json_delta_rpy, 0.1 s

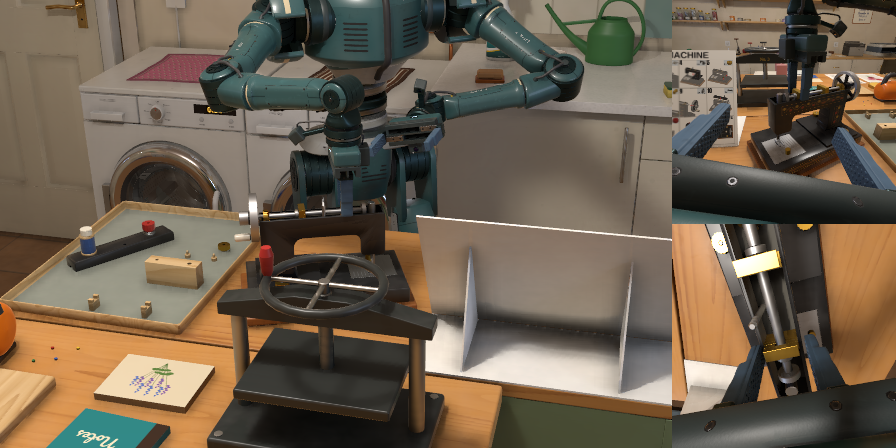R 559 -239 191, 0 0 -100, -98 20 0, 44. L 415 -72 229, 76 -64 -6, -64 -74 -21, 110. Base. Camera 2088 -742 888, -87 27 -42, 31 95 -3

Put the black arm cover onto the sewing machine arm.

{"right": {"position": {"x": 1.0, "y": -0.3, "z": 4.7}}}
